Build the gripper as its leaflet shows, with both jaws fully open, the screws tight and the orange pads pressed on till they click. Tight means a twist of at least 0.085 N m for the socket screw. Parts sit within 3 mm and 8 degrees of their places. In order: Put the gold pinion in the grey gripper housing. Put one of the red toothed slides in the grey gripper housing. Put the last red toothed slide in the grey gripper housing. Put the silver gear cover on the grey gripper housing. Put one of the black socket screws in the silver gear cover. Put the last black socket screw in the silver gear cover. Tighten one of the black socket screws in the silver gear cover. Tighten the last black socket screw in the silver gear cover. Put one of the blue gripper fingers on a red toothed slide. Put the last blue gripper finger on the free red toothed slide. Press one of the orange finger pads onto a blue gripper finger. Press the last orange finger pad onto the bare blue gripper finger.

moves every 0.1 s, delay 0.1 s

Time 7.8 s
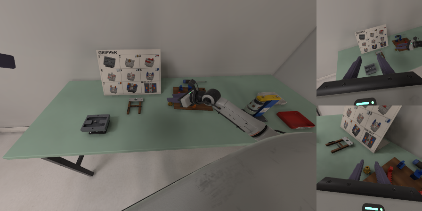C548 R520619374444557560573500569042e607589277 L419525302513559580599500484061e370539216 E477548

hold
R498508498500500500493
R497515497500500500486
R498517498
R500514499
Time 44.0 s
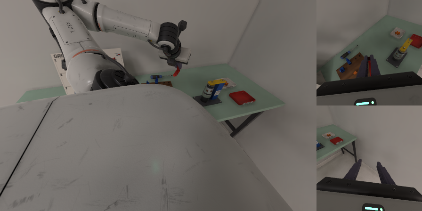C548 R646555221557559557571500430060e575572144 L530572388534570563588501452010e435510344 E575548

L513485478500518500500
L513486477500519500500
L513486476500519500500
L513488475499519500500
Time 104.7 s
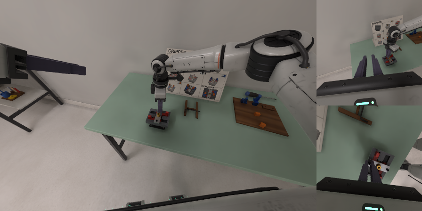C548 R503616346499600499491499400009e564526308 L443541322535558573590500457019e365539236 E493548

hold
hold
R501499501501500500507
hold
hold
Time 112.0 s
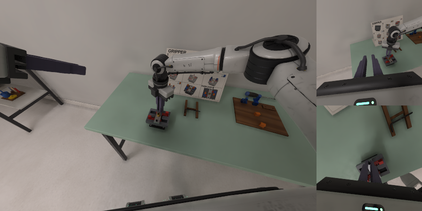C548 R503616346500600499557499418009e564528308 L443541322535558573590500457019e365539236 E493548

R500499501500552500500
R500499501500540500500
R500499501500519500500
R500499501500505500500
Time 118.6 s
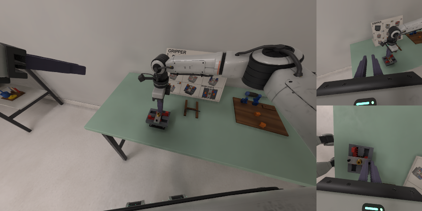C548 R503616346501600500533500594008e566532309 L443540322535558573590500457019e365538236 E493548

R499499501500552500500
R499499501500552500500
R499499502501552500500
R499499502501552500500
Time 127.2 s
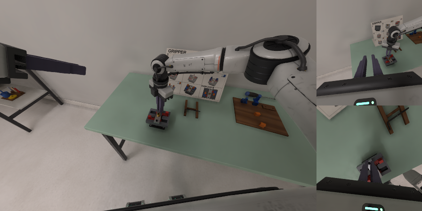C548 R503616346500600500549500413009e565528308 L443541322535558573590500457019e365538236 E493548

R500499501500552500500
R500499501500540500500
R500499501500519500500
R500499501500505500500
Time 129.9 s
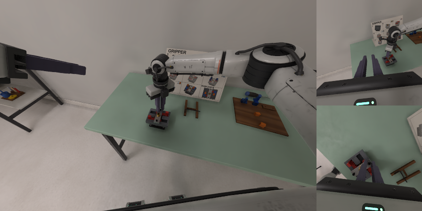C548 R503616346500600500580499560017e566532309 L443540322535558573590500457019e365538236 E493548

R500500500500449500500
R500500500500449500500e501501500
R500500500500449500500
R500500500500449500500
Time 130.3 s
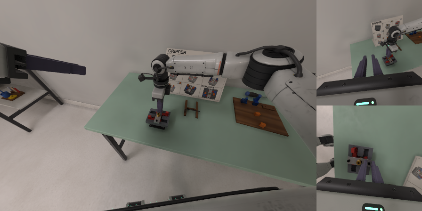C548 R503616346500600501515499599017e567533309 L443541322535558573590500457019e365539236 E493548

R500501500500450500500
R500500500500450500500
R500500500500449500500
R500500500500449500500
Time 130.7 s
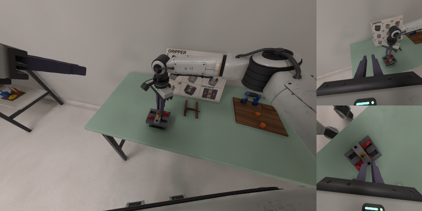C548 R503616346499600500441499581017e567535309 L443541322535558573590500457019e365539236 E493548

R500500500500449499500
R500500500500449499500
R499500500500449500500e498498500
R500500500500450500500
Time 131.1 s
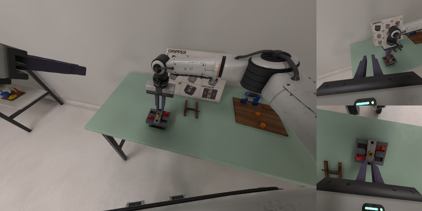C548 R503616346500600500401500516017e567536309 L443541322535558573590500457019e365539236 E493548

R500499500500450500500
R500500500500461500500
R500500500500481500500
hold
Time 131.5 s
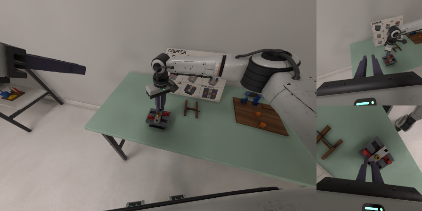C548 R503616346500600500414499448017e567535309 L443540322535558573590500457019e365538236 E493548

hold
R500500500500500500483
hold
hold
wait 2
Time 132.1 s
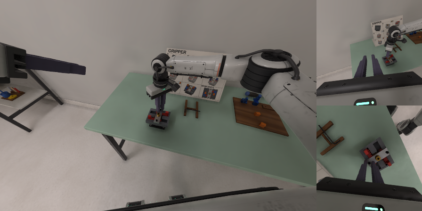C548 R503616346500600500417500444009e567535309 L443540322535558573590500457019e365538236 E493548

hold
R500500500500512500500
R500500500500533500500
R500500500500546500500
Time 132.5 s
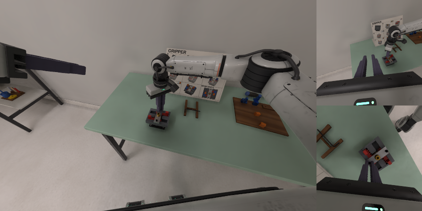C548 R503616346500600500410500457008e567535309 L443540322535558573590500457019e365538236 E493548

R500500500500550500500
R499500500500551500500
R499500500500551500500
R499500500500550500500
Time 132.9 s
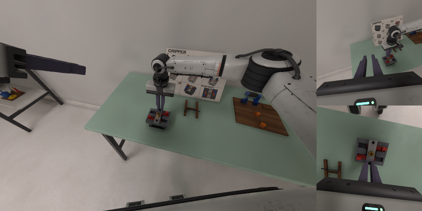C548 R503616346500600500405500532008e567535309 L443540322535558573590500457019e365538236 E493548

R499500500500550501500e500495500
R499500500500551501500
R499500500500551500500
R498500500501551500500
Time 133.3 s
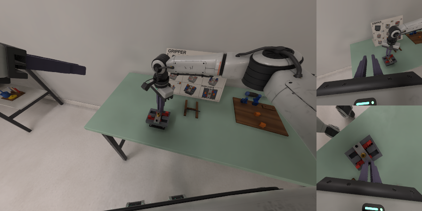C548 R503616346500600500455500589008e567534309 L443540322535558573590500457019e365539236 E493548

R498500501501551500500
R498500501500550501500
R498500501500550501500
R498500501501551501500
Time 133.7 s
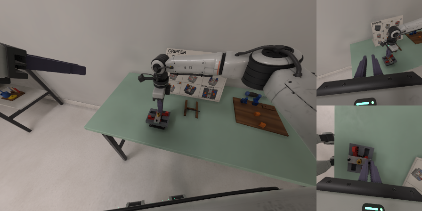C548 R503616346501600500530500595008e566533309 L443540322535558573590500457019e365539236 E493548

R498500501501551500500
R499500502501551500500e497494500
R499500502501551500500
R499500501501551500500
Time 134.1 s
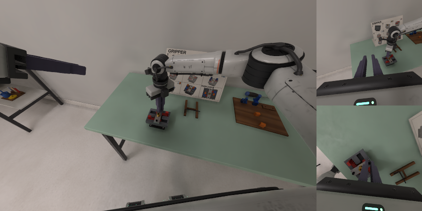C548 R503616346501600500588499547009e566532309 L443541322535558573590500457019e365539236 E493548

R500500500500551500500
R500500500500551501500
R499500500500551500500
R499500499500551500500
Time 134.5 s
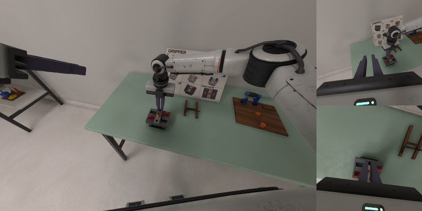C548 R503616346500600500596500471009e565530309 L443541322535558573590500457019e365539236 E493548

R499500500500551500500
R499500500500551500500e498493499
R499500500500551500500
R499500501500551500500
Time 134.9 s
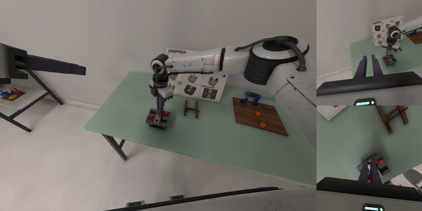C548 R503616346501600499548499412008e564528308 L443541322535558573590500457019e365539236 E493548

R500500501500551500500
R500500501501540500500
R500500501501519500500
R500500501500505500500
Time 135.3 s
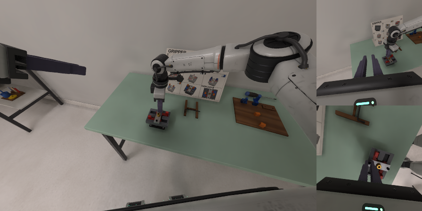C548 R503616346500600500486500401009e564527308 L443541322535558573590500457019e365539236 E493548

hold
hold
R500500500500500500514
R500500500500500500508
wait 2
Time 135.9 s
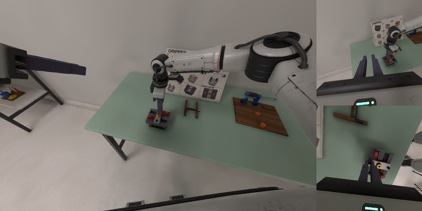C548 R503616346500600499484499401008e564526308 L443541322535558573590500457019e365539236 E493548

hold
hold
R500495499500499500500
R500486498500497500500
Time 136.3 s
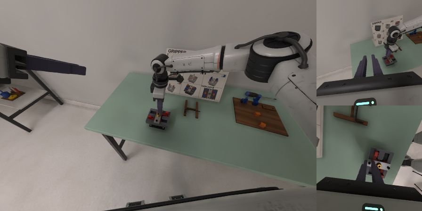C548 R503616346500600499485499401016e564526308 L443541322535558573590500457019e365539236 E493548

R499484495500493500500
R497491490500487500500
R497498486500483500500
R497500485500482500500
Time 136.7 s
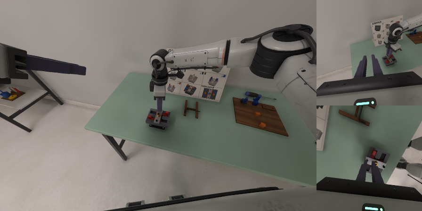C548 R502611343500600500499500400016e565523308 L443541322535558573590500457019e365539236 E493548

R496500485500483500500
R496500486500483500500
R496500486500482500500
R496500485499482500500
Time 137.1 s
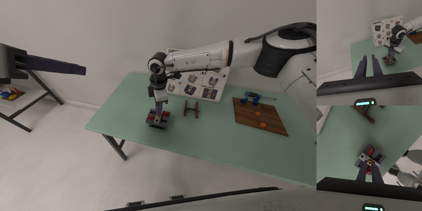C548 R501611336500600500526500404016e567523308 L443541322535558573590500457019e365539236 E493548

R496500485499483500500
R497500486500483500500
R497502487500484500500
R497505489500486500500
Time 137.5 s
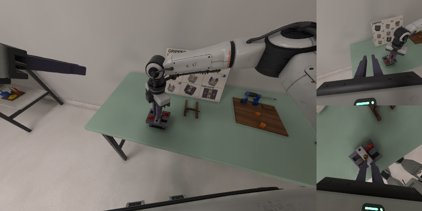C548 R499611330500600500551500414016e567522307 L443541322535558573590500457019e365539236 E493548

R498510492500491500500
R499513497500496500500
R500511499500488500500
R500505500500468500500
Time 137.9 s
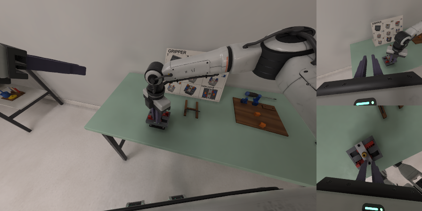C548 R498616327500600500563500422016e567524308 L443541322535558573590500457019e365539236 E493548

R500501500500454500500
R500500500500450500500e501501500
R500500500500449500500
R500500500500449500500
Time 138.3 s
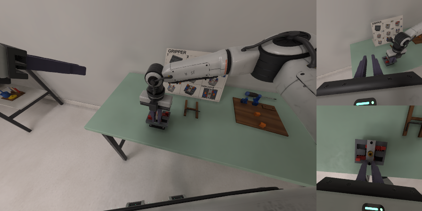C548 R498616327500600500598500479016e567526308 L443541322535558573590500457019e365539236 E493548

R500500500500449500500
R500500501500449500500
R500500500500449500500
R500500500500449500500
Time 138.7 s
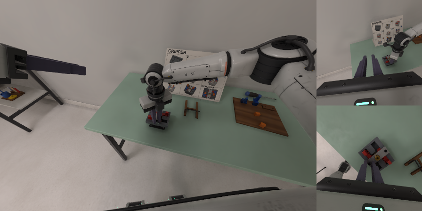C548 R498616327500600500584500554016e568528308 L443541322535558573590500457019e365539236 E493548

R500500500500449500500
R500500500500449500500
R500500500500449500500e500500500
R500500500500449500500
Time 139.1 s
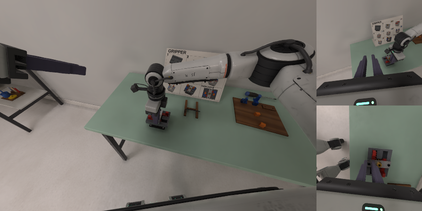C548 R498616327500600500521500598016e569530308 L443541322535558573590500457019e365539236 E493548

R500500500500449500500
R500500500500450500500
R500500500500450500500
R500500500500449500500
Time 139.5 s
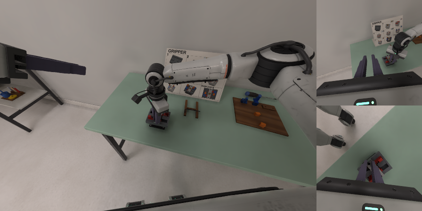C548 R498616327500600500447499585016e569531308 L443541322535558573590500457019e365539236 E493548

R500500500500449500500
R500500500500449500500
R500500500500449500500e499498500
R500500500500449500500
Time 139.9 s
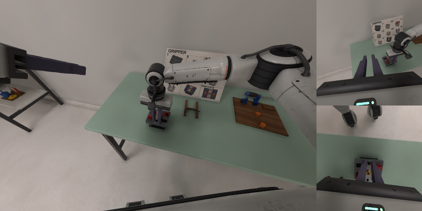C548 R498616327499600500403499522016e570532308 L443541322535558573590500457019e365538236 E493548

R500500500500449500500
R500500500500449500500
R500500500501449500500
R500500500501449500500
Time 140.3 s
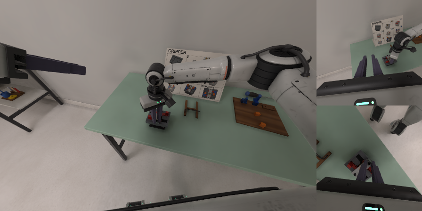C548 R498616327499600499415499447016e570533308 L443540322535558573590500457019e365538236 E493548

R500500500500461499500
R500500500500482499500
hold
R500500500500500500500
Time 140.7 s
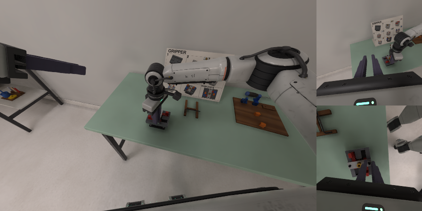C548 R498616327500600500447500415016e569533308 L443540322535558573590500457019e365538236 E493548

hold
hold
R500500500500500500490
hold
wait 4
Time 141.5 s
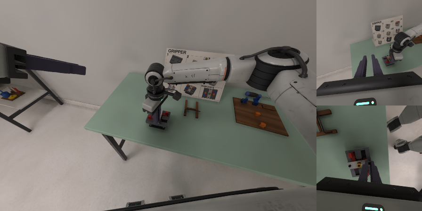C548 R498616327500600500447500415008e569533308 L443540322535558573590500457019e365539236 E493548

R500500500500512500500
R500500500500533500500
R500500500500547500500e500497500
R500500500500552500500
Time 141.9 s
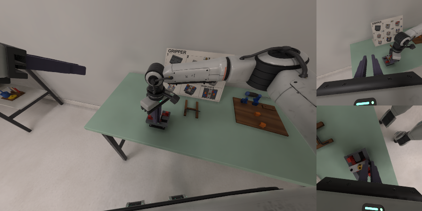C548 R498616327500600500422500437008e569534308 L443541322535558573590500457019e365539236 E493548

R500500500500552500500
R500500500500552501500
R499500500500552501500e499496500
R499500500500552500500
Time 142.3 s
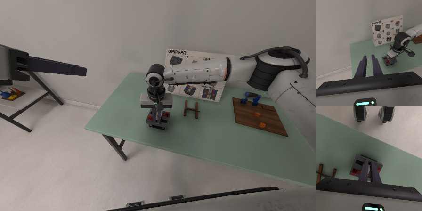C548 R498617327499600500401499512008e570533308 L443541322535558573590500457019e365539236 E493548

R499500500500552500500
R499500500500552500500
R499500500500552501500
R499500500500553501500e498496500
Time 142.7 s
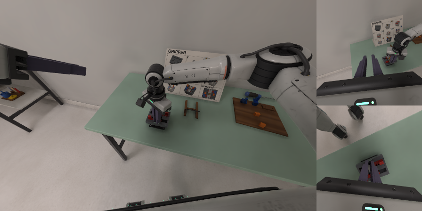C548 R499616327500600500439500579008e569532308 L443541322535558573590500457019e365539236 E493548

R499500500500553500500
R498500500500552500500
R498500501501552500500
R498500501501552501500
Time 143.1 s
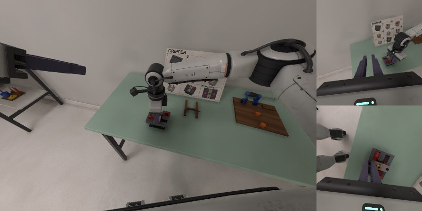C548 R499616327501600500515500599008e568530308 L443540322535558573590500457019e365539236 E493548

R499500501501552501500
R499500501500552501500e498496500
R499500501500552500500
R499500501501552500500
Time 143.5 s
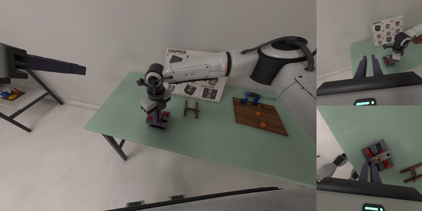C548 R499616327501600500581500558008e568528308 L443541322535558573590500457019e365539236 E493548

R499500501501552500500
R499500501501552500500
R499499501500552500500
R500499501500552501500e499492499
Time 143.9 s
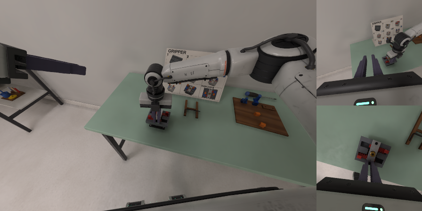C548 R498616327501600500598499483008e567527308 L443541322535558573590500457019e365539236 E493548

R500499501501553500500
R500499501501553500500
R500499501500552500500
R500499501500552500500
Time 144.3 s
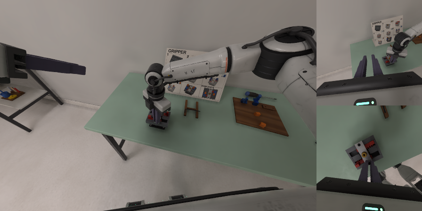C548 R498616327500600500556500417008e567524308 L443540322535558573590500457019e365538236 E493548

R500499501500540500500
R500499501500519500500
hold
hold
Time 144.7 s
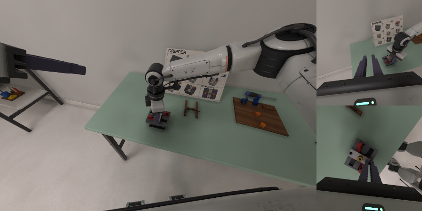C548 R498616327500600499512499401008e566523308 L443540322535558573590500457019e365538236 E493548

R500499501500499500508
hold
hold
hold
R501501499500496499500
